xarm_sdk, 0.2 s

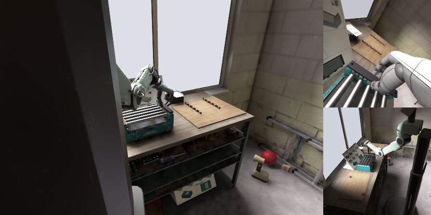R 733 -328 151, 0 3 -100, 27 -96 -3, 19, tips 19 36 149, 31 73 150, 9 74 150, -14 52 67. Base. Camera -275 -129 633, 88 -16 -44, -18 -98 -1
arm.set_servo_cartesian([733.2, -328.0, 150.6, -178.1, -0.6, 15.5])
arm.set_gripper_position(138)
arm.move_thumb(19.3, 35.7, 148.9)
arm.move_index(30.8, 73.3, 150.3)
arm.move_middle(8.7, 73.6, 149.9)
arm.move_ring(-13.8, 52.2, 67.0)
base.move(0.0, 0.0, 0.0)

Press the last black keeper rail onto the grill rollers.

arm.set_servo_cartesian([733.6, -329.1, 149.5, -178.1, -0.6, 15.5])
arm.set_gripper_position(29)
arm.move_thumb(20.6, 51.9, 144.7)
arm.move_index(29.6, 65.3, 148.0)
arm.move_middle(7.7, 66.8, 147.1)
arm.move_ring(-13.7, 52.2, 67.0)
